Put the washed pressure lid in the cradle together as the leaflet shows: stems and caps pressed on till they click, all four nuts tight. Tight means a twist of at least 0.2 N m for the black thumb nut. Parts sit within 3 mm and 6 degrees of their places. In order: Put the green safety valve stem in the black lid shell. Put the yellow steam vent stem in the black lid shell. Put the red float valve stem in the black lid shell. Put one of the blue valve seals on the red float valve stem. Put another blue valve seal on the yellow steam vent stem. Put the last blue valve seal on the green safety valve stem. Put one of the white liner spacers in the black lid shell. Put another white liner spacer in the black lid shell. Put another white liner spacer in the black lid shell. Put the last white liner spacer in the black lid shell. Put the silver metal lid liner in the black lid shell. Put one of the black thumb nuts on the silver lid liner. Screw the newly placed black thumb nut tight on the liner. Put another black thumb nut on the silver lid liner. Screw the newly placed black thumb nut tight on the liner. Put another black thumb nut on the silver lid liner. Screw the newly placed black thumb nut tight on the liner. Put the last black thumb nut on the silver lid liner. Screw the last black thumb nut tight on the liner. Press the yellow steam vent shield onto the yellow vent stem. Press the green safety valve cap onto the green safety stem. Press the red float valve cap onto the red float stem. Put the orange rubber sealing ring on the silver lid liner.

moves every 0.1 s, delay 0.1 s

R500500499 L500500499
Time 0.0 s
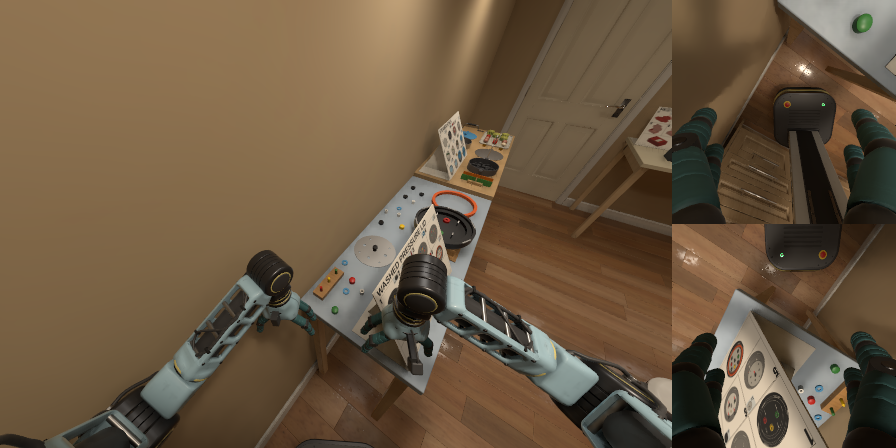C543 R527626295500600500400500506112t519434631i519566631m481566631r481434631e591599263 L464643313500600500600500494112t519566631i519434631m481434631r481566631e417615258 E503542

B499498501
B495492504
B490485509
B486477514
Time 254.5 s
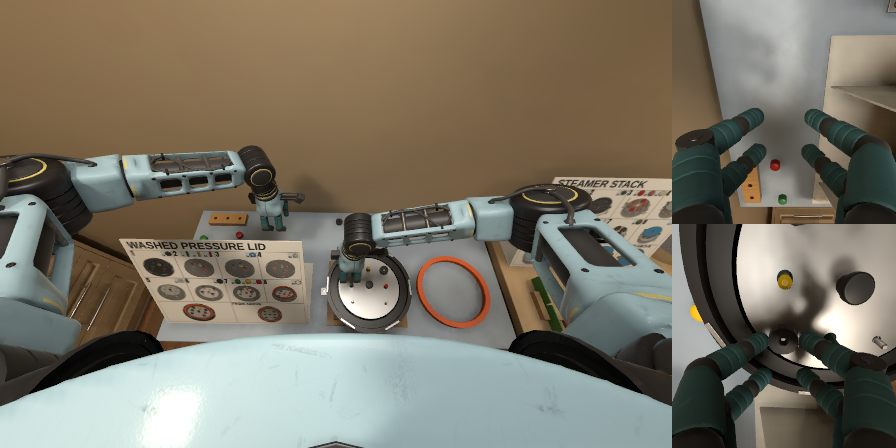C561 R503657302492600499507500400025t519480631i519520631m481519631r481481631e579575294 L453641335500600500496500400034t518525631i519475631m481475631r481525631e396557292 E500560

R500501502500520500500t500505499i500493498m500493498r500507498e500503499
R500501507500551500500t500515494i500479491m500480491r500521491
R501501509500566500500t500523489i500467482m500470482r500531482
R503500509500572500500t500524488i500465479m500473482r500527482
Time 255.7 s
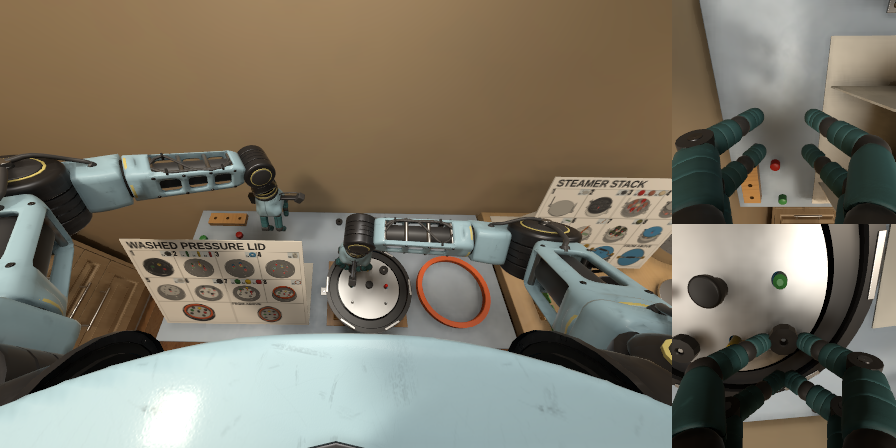C561 R509657307501600508403500524020t518482630i519518631m481506627r481495627e581586286 L453641335500600500496500400034t518525631i519475631m481475631r481525631e396557292 E500560

R498498500500481500500t500496500i500505500m500504500r500496500
R493498500500449500500
R491498499500434500500i500501500m500504501r500496501
R490499497500429500500i500501500m500508502r500490502
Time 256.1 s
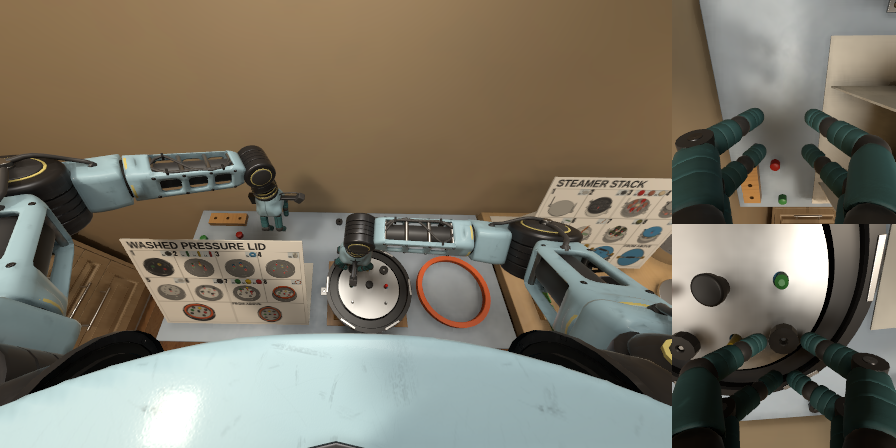C561 R508657308500600508400500502029t518478630i519522631m481510627r481491627e581586286 L453641335500600500496500400034t518525631i519475631m481475631r481525631e396557293 E500560

R491499495500427500500m500510503r500489503
R492499492500427500500m500509503r500490503e497481514
R493499490500426501500m500507502r500493502e496480514
R495499489500426501500
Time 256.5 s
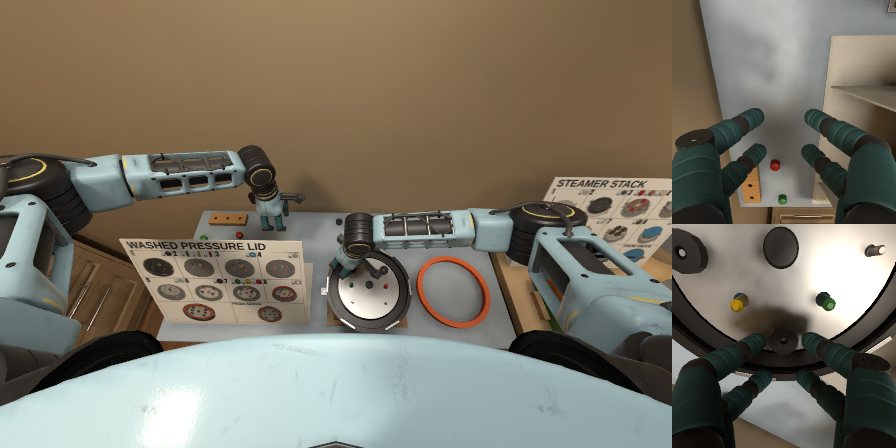C561 R504657306494600505435500424030t518477630i519523631m481520630r481480630e580580290 L453641335500600500496500400034t518525631i519475631m481475631r481525631e396557293 E500560

R498499489500427500500t500504501i500496500m500497501r500503501
R500500490500431500500m500497501
R501501491500439500500t500504500i500496500m500496500
R501501493500459500500t500504498i500494498m500495498r500506498
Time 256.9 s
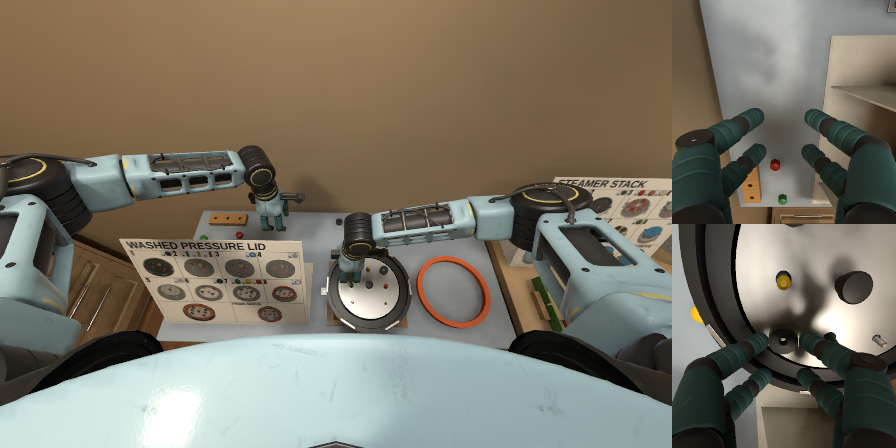C561 R503657302492600499505500400025t518479631i519521631m481520631r481480631e579574294 L453641335500600500496500400034t518525631i519475631m481475631r481525631e396557292 E500560

Rt500513495i500480492m500481492r500519492
Rt500521491i500468484m500470485r500530484
Rt500523490i500466481m500472484r500528483
Ri500467482m500480489r500520488
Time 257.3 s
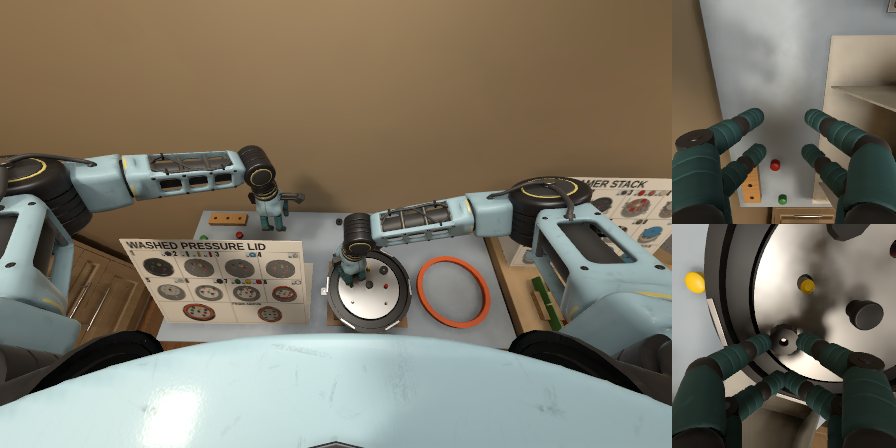C561 R504657301493600496540500408019t518483630i519518630m481505626r481495626e578572296 L453641335500600500496500400034t518525631i519475631m481475631r481525631e396557292 E500560

R500499499500503500500m500481489
R499500502500520500500t500523489i500465480m500480487r500521487
R499500504500539500500t500524489m500479487
R500499507500557500500r500522486
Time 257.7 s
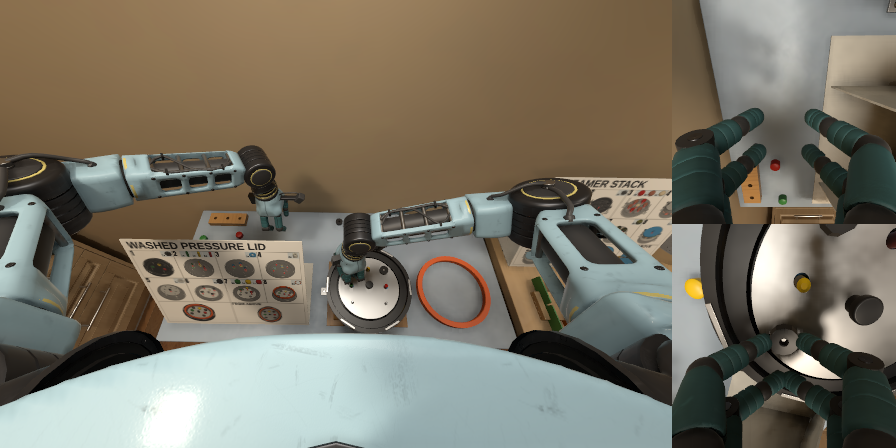C561 R503657301493600497534499406019t518483630i519518630m481505626r481495626e578573295 L453641335500600500496500400034t518525631i519475631m481475631r481525631e396557292 E500560

R502499509500567500500
R504499509501572500500e505514491
R506500508501573500500e504514490
R508500506501574500500e503515489
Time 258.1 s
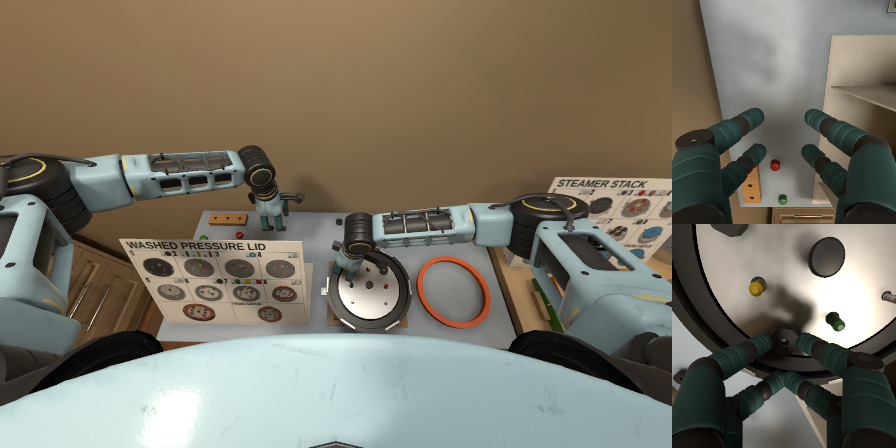C561 R504657305493600503452500413019t518483630i519518630m481505626r481495626e580578292 L453641335500600500496500400034t518525631i519475631m481475631r481525631e396557292 E500560

R509500505500574500500t501522490i500466481m500480487r500520487
R510500502500574500500
R511500500500573500500t500517493i500473487m500485491r500515491
R510500498500569500500t500506498i500490497m500495497r500505497
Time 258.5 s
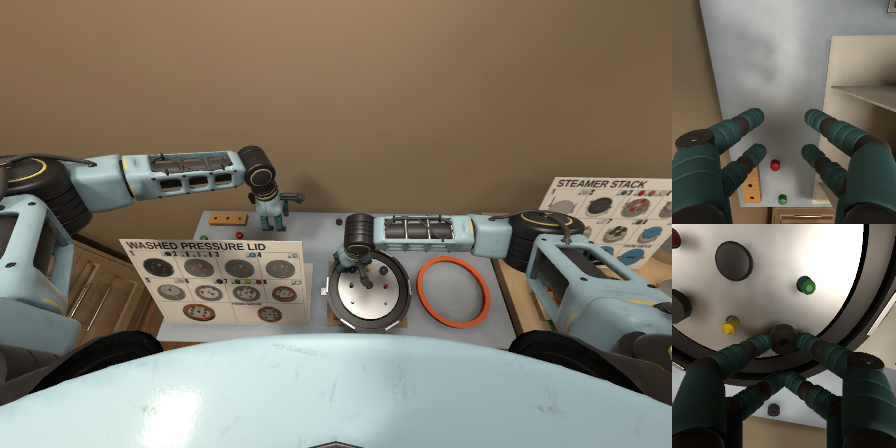C561 R506657307497600507404500472019t519483630i519518630m481505626r481495626e581583288 L453641335500600500496500400034t518525631i519475631m481475631r481525631e396557292 E500560

R509499497501558500500t499499500i500501500m500501500r500499500
R503499498501522500500t500497500i500503500m500503500r500497500
R497498499500482500500t500496500i500504500m500504500r500496500e499493507
R493498500500450500500
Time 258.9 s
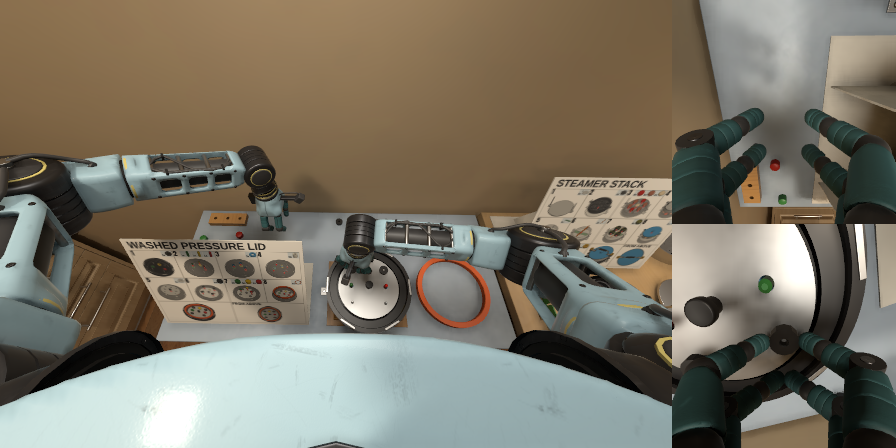C561 R509657307502600508406499535025t518480630i519521631m481508627r481492627e581589284 L453641335500600500496500400034t518525631i519475631m481475631r481525631e396557293 E500560

R490499500500434500500m500507501r500493501
R490499498500428500500m500509503r500490503
R490499496500427500500m500510503r500489503
R492499493500426500500t500499501i500501500m500508503r500492503
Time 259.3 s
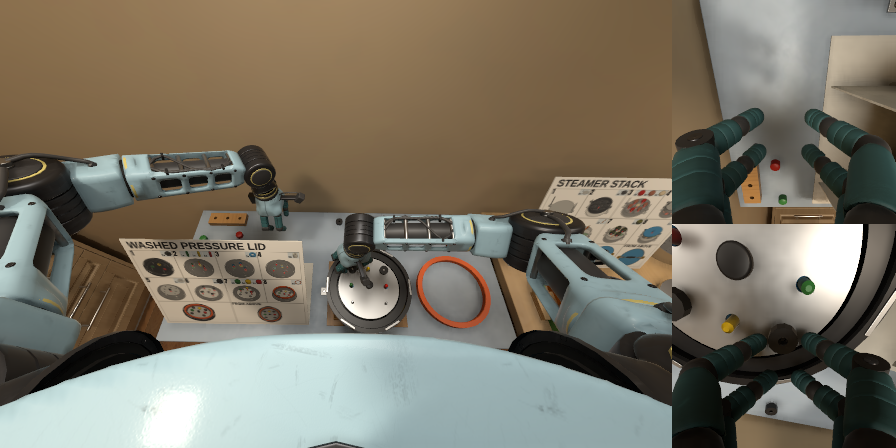C561 R506657307497600508405500470029t518478630i519523631m481514628r481486628e581583288 L453641335500600500496500400034t518525631i519475631m481475631r481525631e396557292 E500560

R494499491500426500500m500506502r500494502
R496499489500426500500e495481513
R498499489500428500500t501505500i500496500m500497501r500504501e494481513
R500500489500432500500r500504500e494483511
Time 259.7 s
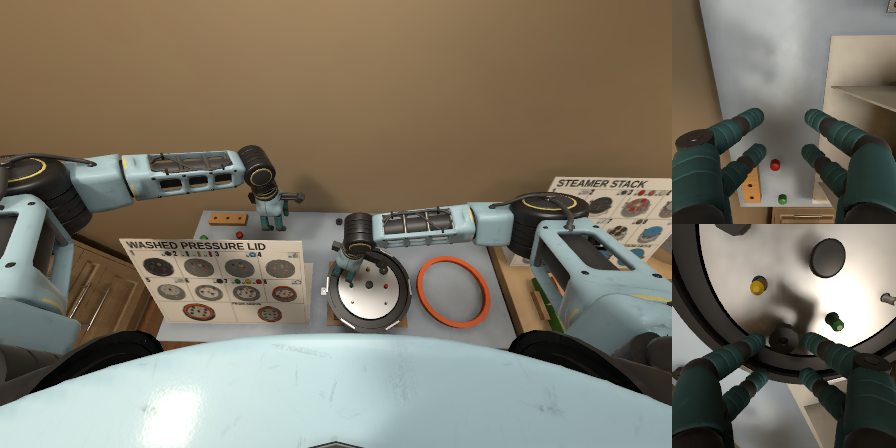C561 R503657304492600502474500403030t518477631i519523631m481522631r481478631e579577292 L453641335500600500496500400034t518525631i519475631m481475631r481525631e396557293 E500560

R501501491500442500500t500506500i500496500m500495500r500505500e494488508
R501501496500479500500t500501500i500499500m500496500r500504500e497495503
R500501502500519500500t500509496i500486495m500487495r500513495
R500500506500551500500t500518492i500473488m500475488r500525488
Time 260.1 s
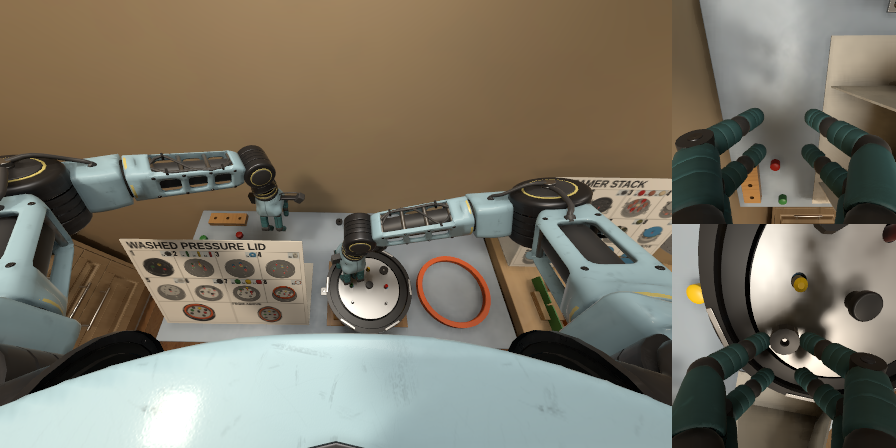C561 R503657301492600498529500404024t519481632i519521631m481518631r481483631e578573295 L453641335500600500496500400034t518525631i519475631m481475631r481525631e396557292 E500560

R501500508500566500500t500515494i500477491m500481491r500519491
R503500509500571500500t500515494i500476490r500512494
R505500508500573500500t500517492i500473487m500486492r500514492
R508500507501574500500t500520491i500470485m500483490r500517490
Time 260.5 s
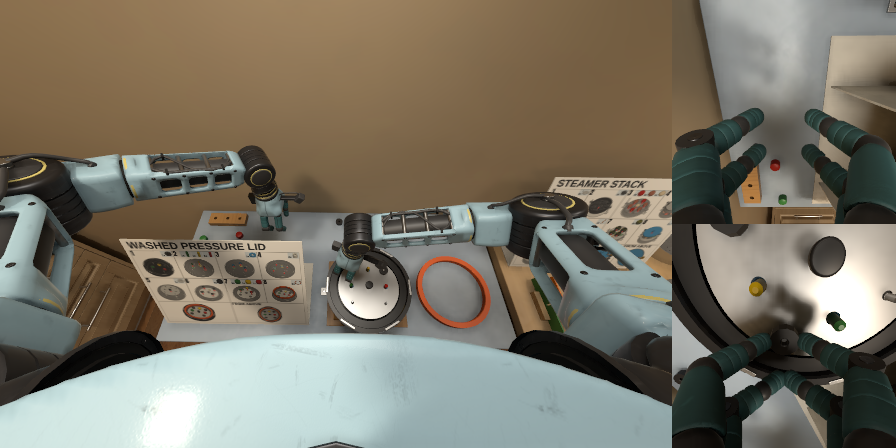C561 R504657304493600502461499408020t519482630i519519630m481506627r481494627e579578292 L453641335500600500496500400034t518525631i519475631m481475631r481525631e396557292 E500560

R509500506501574500500t500522490i500467482m500480488r500520488
R510499503501574500500t500523489i500466480m500479486r500521486e503516488
R511499501501573500500t500517493i500473487m500484490r500516490e502515488
R510499498501569500500t500506498i500490497m500494497r500506497e501515488
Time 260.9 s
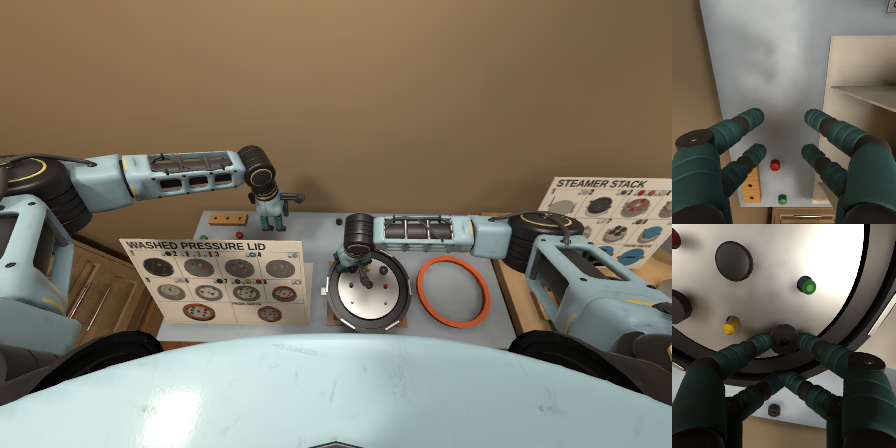C561 R507657307498600508401500483019t519483630i519518630m481505626r481495626e580584288 L453641335500600500496500400034t518525631i519475631m481475631r481525631e396557293 E500560

R508499497500558500500t500499500i500501500m500501500r500499500e500513489
R503498498500521500500t500497500i500503500m500503500r500497500
R497498500500481500500t500496500i500505500m500504500r500496500
R493498500500450500500
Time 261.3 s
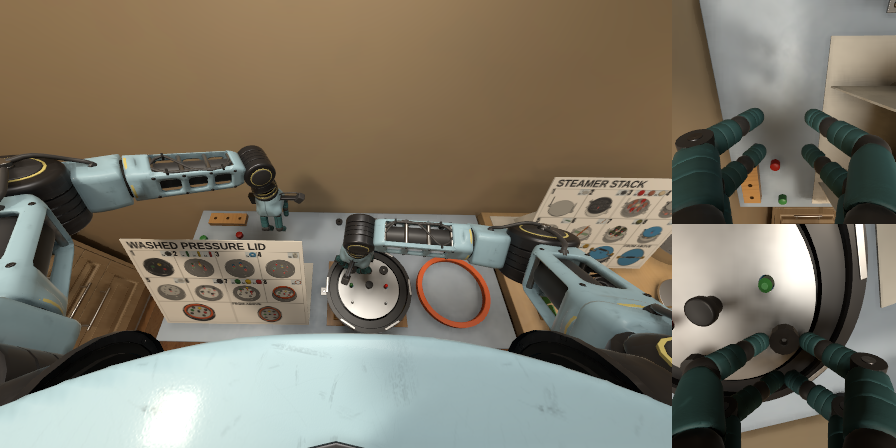C561 R509657307503600508406500534026t519480630i519521631m481508627r481492627e581588284 L453641335500600500496500400034t518525631i519475631m481475631r481525631e396557293 E500560

R491499499500434500500t500499500i500501500m500507501r500493501
R490499497500428500500m500510503r500490503
R490500495500427500500t500499500m500510503r500489503e497481515
R491500492500427500500t500499501m500508503r500491503e496481515
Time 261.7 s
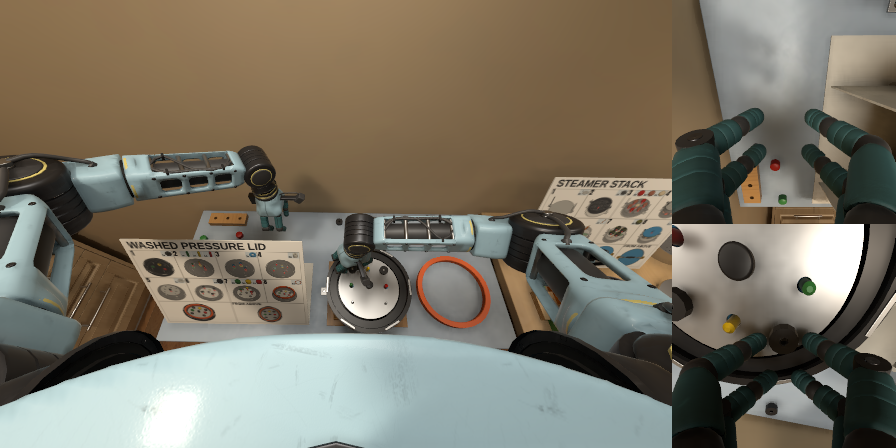C561 R506657307497600507409500459029t519478630i519523631m481516629r481484628e581584288 L453641335500600500496500400034t518525631i519475631m481475631r481525631e396557293 E500560

R493500491500427500500m500505502e495481514
R495499489500426500500m500503501
R497499489500427500500t500505500i500496501m500496501r500503501
R500500489499431500500
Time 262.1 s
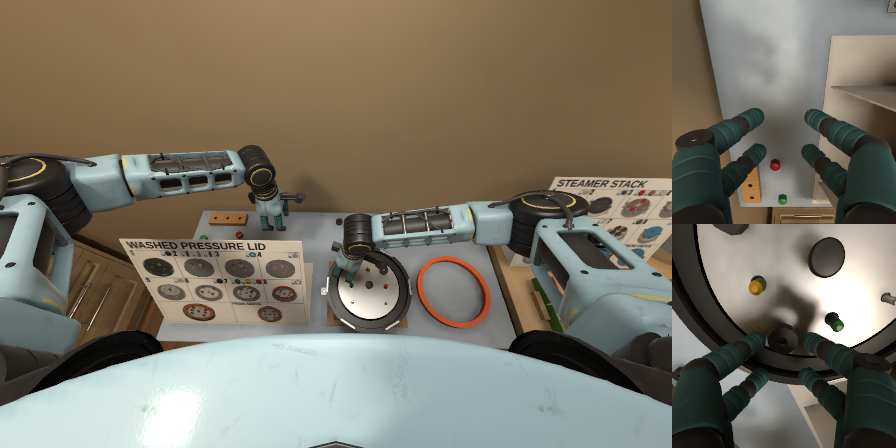C561 R503657304492600502474500403030t519477631i519523631m481522631r481478631e579577293 L453641335500600500496500400034t518525631i519475631m481475631r481525631e396557292 E500560

R502501490499439500500t500505500i500496500r500504500
R502501493500459500500t500503499i500496499m500496499r500504499
R501500495500479500500t500511496i500484494m500485494r500515494
Rt500519492i500473487m500475487r500525488
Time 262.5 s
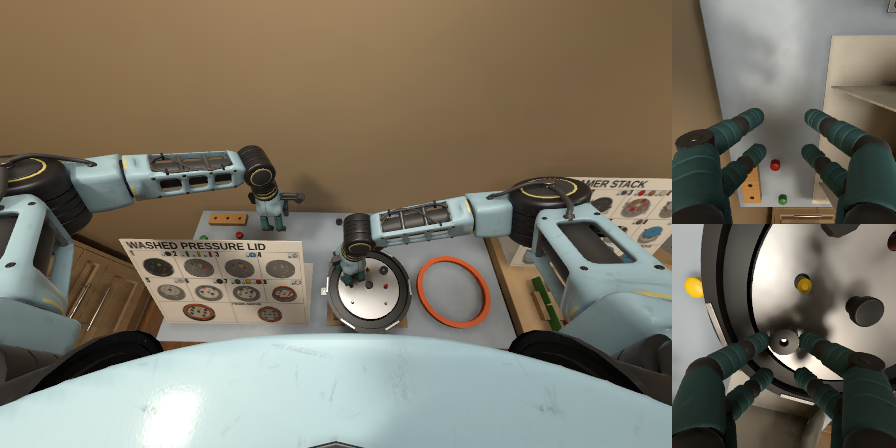C561 R504657301493600497538500408023t519481631i519520631m481516631r481483631e578573296 L453641335500600500496500400034t518525631i519475631m481475631r481525631e396557292 E500560

Rt500518492i500473487m500478488r500523489
Rt500518492i500474488m500487493r500513493
R500499499500504500500t500519492i500473487m500486493r500514493
R500499502500520500500t500524489i500465481m500479487r500521487
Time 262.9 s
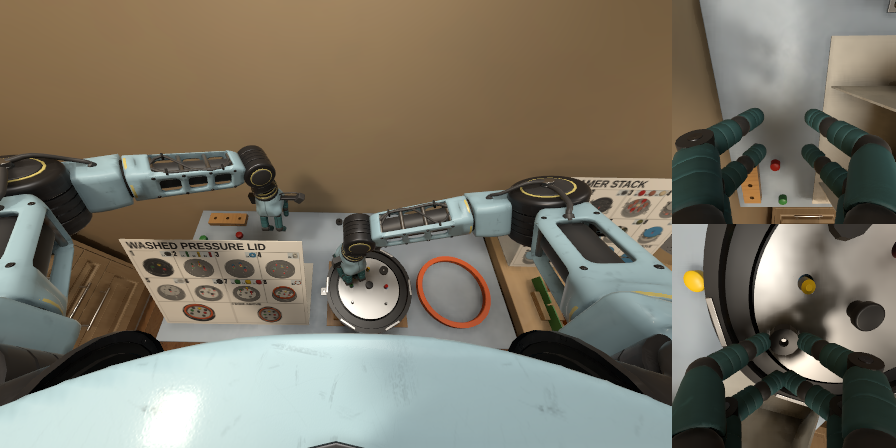C561 R503658300493600496541499409020t519482630i519518631m481505626r481494626e577572296 L453641335500600500496500400034t518525631i519475631m481475631r481525631e396557292 E500560

R499499505500540500500t500525488i500464479m500478486r500522486
R500499508500558500500
R502499510501568500500i500465480
R504499510501572500500t500524489r500521487e505514491
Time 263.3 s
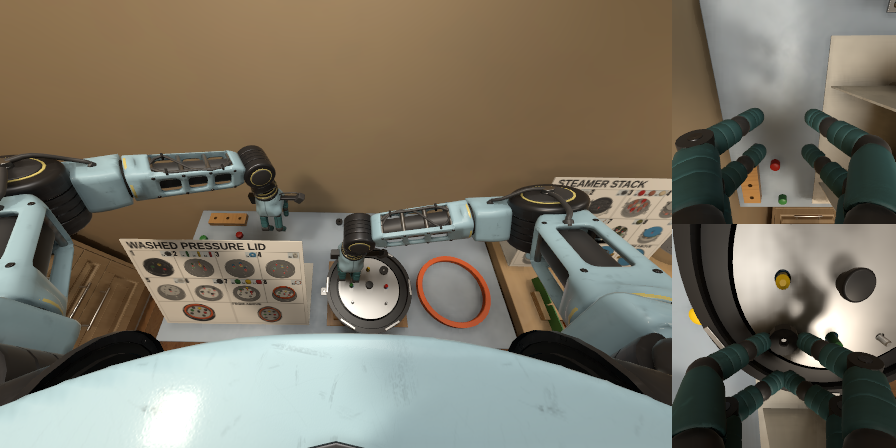C561 R503658302492600499503499400019t519482630i519518630m481505626r481495626e578575294 L453641335500600500496500400034t518525631i519475631m481475631r481525631e396557292 E500560

R506499509501573500500m500479487e504514490
R508499507500573500500e504515489
R509499505500574500500t499523489i500466481m500480487r500520487e503516488
R510499502500574500500
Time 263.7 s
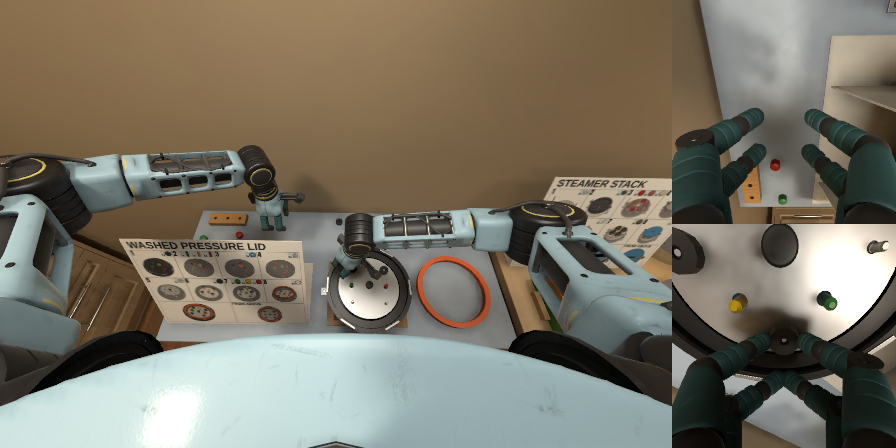C561 R505658307495600506419499442019t519483630i519518631m481505626r481494626e580580290 L453641335500600500496500400034t518525631i519475631m481475631r481525631e396557292 E500560

R511499500501573500500t500517493i500473487m500485491r500515491
R510499498501569500500t501506498i500491497m500495497r500505497
R509499497500558500500t501499500i500501500m500501500r500499500
R503498498500522500500t500497500i500503500m500503500r500497500
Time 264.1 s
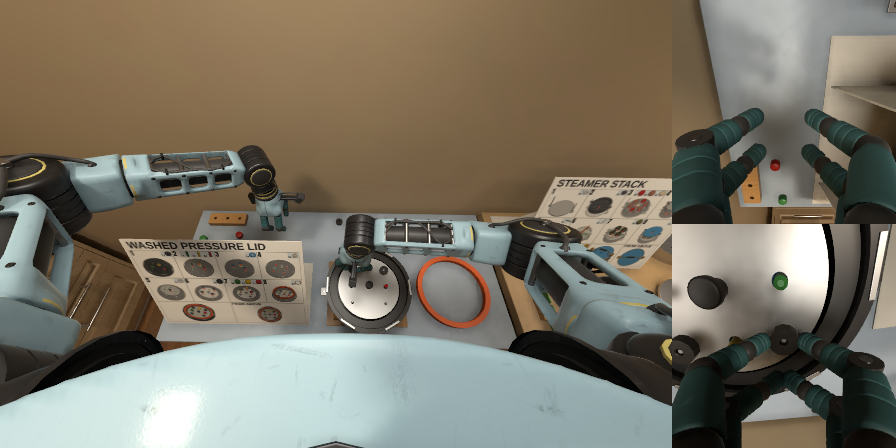C561 R509658307501600508403499524021t519482630i519519631m481505627r481494627e581587285 L453641335500600500496500400034t518525631i519475631m481475631r481525631e396557292 E500560

R498498500500481500500t500496500i500504500m500504500r500496500
R492498501500449500500e498485513
R490499500500434500500i500501500m500507501r500493501e498481516
R490499498500429500500m500510503r500491503e497481516
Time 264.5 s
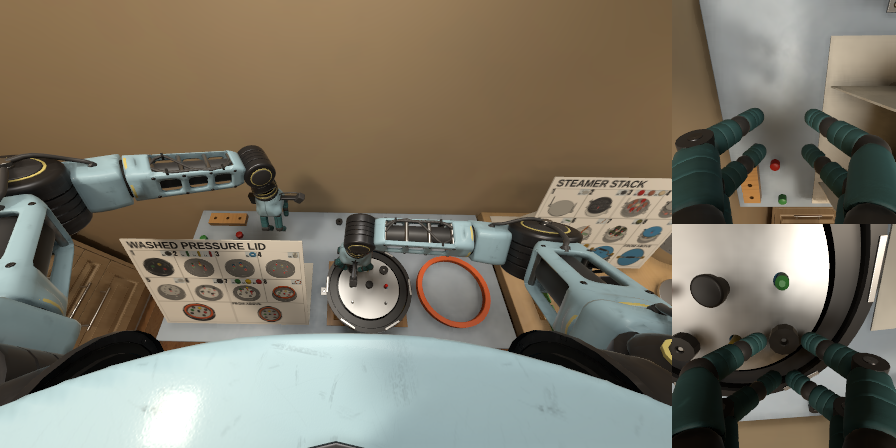C561 R508657307500600508401499512029t519478631i519523631m481509627r481490627e581586286 L453641335500600500496500400034t518525631i519475631m481475631r481525631e396557293 E500560

R491499495500427500500m500511503r500490503e497482514
R492499492500427500500i500501500m500509503r500492503e496482513
R493499490500426500500
R495499490500426500500m500503501r500497501
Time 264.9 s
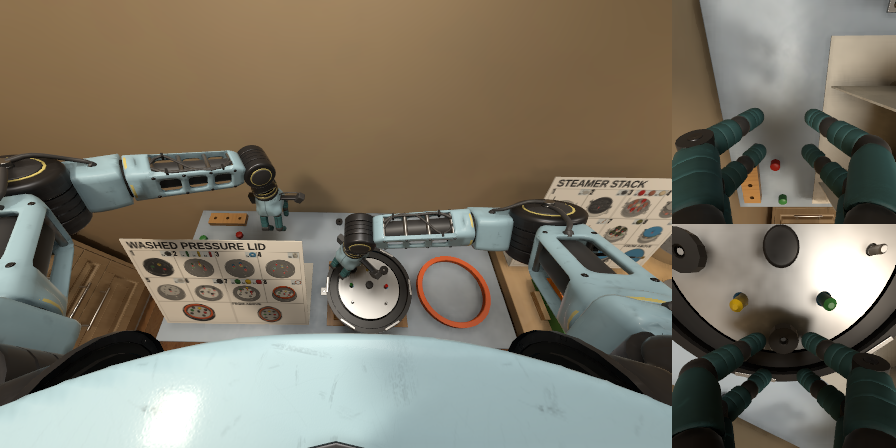C561 R504657306494600505435500424030t519477631i519523631m481521630r481479630e580580291 L453641335500600500496500400034t518525631i519475631m481475631r481525631e396557292 E500560

R498499489500427500500t500504500i500495500m500496500r500503500
R500500490500431500500i500495500m500496500r500504500
R502501491500443500500i500495500m500496500
R501501496500479500500i500495500m500496500r500504500
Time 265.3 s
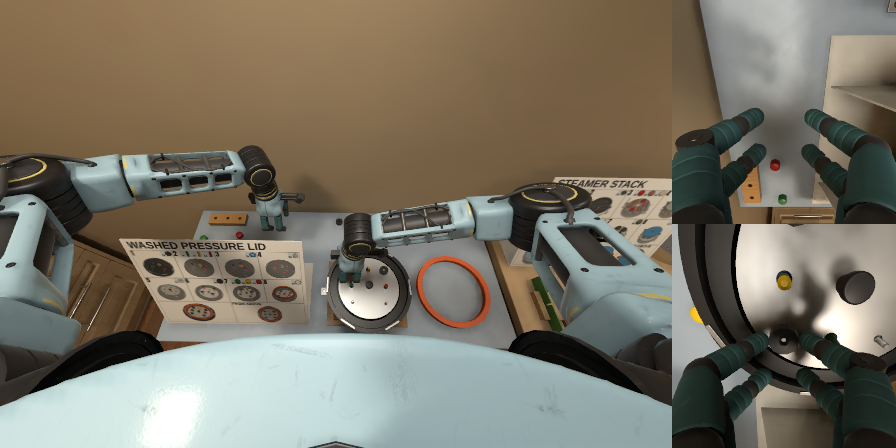C561 R503657302492600499515500401024t519480631i519520631m481519631r481481631e578574294 L453641335500600500496500400034t518525631i519475631m481475631r481525631e396557292 E500560

R500501502500519500500t500504499i500492497m500494498r500506498
R500500507500550500500t500513495i500479491m500482492r500518492
R501500509500566500500t500521491i500468483m500472485r500528485e504513492
R503500509500572500500t500523489i500465479m500473483r500527483e505514491
